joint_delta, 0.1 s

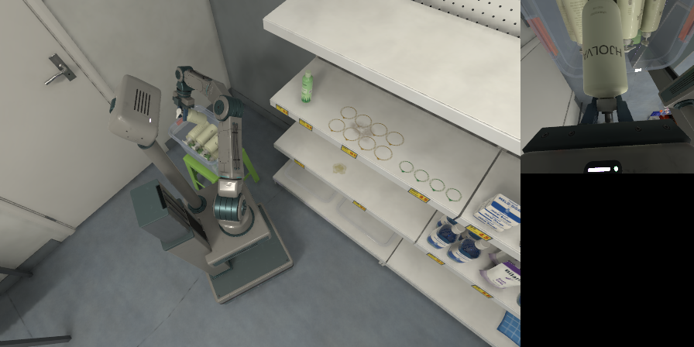R joints -56 56 57 68 -16 82 -99, 31 583 833, -45 -20 -87, 39 -92 1, 28. Torso joints 330. Base. Camera 83 -446 1890, 13 45 -88, 90 -43 -9

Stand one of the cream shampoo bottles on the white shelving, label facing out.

R589455522567544479516473 B500500500
